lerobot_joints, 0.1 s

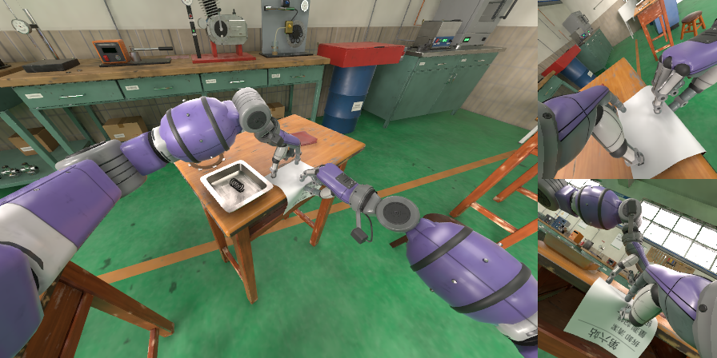R joints 90 29 -65 92 101 -16 -45, 598 99 747, 29 65 -70, 29 64 71, 3, tips 15 37 122, 15 67 125, 6 43 70, -10 41 63. L joints 103 48 -58 98 62 -69 21, 631 174 763, 1 0 -100, -91 40 -1, 57, tips 15 2 124, 15 -96 126, 6 -44 74, -10 -41 66. Torso joints 212. Head 25 42. Camera 218 36 1099, 68 32 -66, 43 -90 0
{"right_j1.pos": 89.9, "right_j2.pos": 28.9, "right_j3.pos": -65.5, "right_j4.pos": 91.7, "right_j5.pos": 101.3, "right_j6.pos": -15.9, "right_j7.pos": -45.0, "right_grip.pos": 3, "right_thumb_x.pos": 15.2, "right_thumb_y.pos": 36.6, "right_thumb_z.pos": 122.4, "right_index_x.pos": 14.9, "right_index_y.pos": 66.6, "right_index_z.pos": 125.0, "right_middle_x.pos": 6.3, "right_middle_y.pos": 43.0, "right_middle_z.pos": 70.4, "right_ring_x.pos": -9.9, "right_ring_y.pos": 40.7, "right_ring_z.pos": 62.8, "left_j1.pos": 103.5, "left_j2.pos": 47.6, "left_j3.pos": -58.3, "left_j4.pos": 98.5, "left_j5.pos": 61.6, "left_j6.pos": -69.0, "left_j7.pos": 21.1, "left_grip.pos": 59, "left_thumb_x.pos": 14.6, "left_thumb_y.pos": 2.3, "left_thumb_z.pos": 124.0, "left_index_x.pos": 14.7, "left_index_y.pos": -95.7, "left_index_z.pos": 125.6, "left_middle_x.pos": 6.2, "left_middle_y.pos": -43.7, "left_middle_z.pos": 74.3, "left_ring_x.pos": -9.9, "left_ring_y.pos": -40.7, "left_ring_z.pos": 65.6, "t1.pos": 212.4, "pan.pos": 25.5, "tilt.pos": 41.6}

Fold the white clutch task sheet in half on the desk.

{"right_j1.pos": 89.9, "right_j2.pos": 28.9, "right_j3.pos": -65.5, "right_j4.pos": 91.5, "right_j5.pos": 101.4, "right_j6.pos": -16.2, "right_j7.pos": -45.1, "right_grip.pos": 0, "right_thumb_x.pos": 15.1, "right_thumb_y.pos": 37.1, "right_thumb_z.pos": 122.2, "right_index_x.pos": 15.9, "right_index_y.pos": 59.4, "right_index_z.pos": 123.7, "right_middle_x.pos": 6.2, "right_middle_y.pos": 43.1, "right_middle_z.pos": 70.5, "right_ring_x.pos": -9.9, "right_ring_y.pos": 40.2, "right_ring_z.pos": 63.2, "left_j1.pos": 103.1, "left_j2.pos": 47.6, "left_j3.pos": -58.4, "left_j4.pos": 98.6, "left_j5.pos": 61.2, "left_j6.pos": -68.7, "left_j7.pos": 21.4, "left_grip.pos": 59, "left_thumb_x.pos": 15.6, "left_thumb_y.pos": 2.3, "left_thumb_z.pos": 125.0, "left_index_x.pos": 14.8, "left_index_y.pos": -95.6, "left_index_z.pos": 124.8, "left_middle_x.pos": 6.2, "left_middle_y.pos": -43.8, "left_middle_z.pos": 74.6, "left_ring_x.pos": -9.9, "left_ring_y.pos": -40.6, "left_ring_z.pos": 65.7, "t1.pos": 212.2, "pan.pos": 25.6, "tilt.pos": 41.7}
